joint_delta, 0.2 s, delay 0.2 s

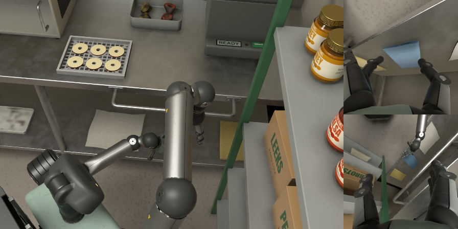R joints 152 2 -122 67 -73 70 69, 519 19 969, 6 25 -97, 1 97 25, 126, tips 0 -75 145, 23 74 147, 0 74 147, -23 74 147. L joints 15 16 -10 90 -24 -72 -43, 652 274 380, 51 10 -85, -20 98 -1, 79, tips 0 50 145, 23 -102 130, 0 -47 147, -23 -103 129. Torso joints 342. Camera -15 -470 1955, 42 45 -79, 76 -65 4

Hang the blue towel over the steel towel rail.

R501501501501499500500500 L654471446272598485550499t500500500i500499499m500500500r500500500
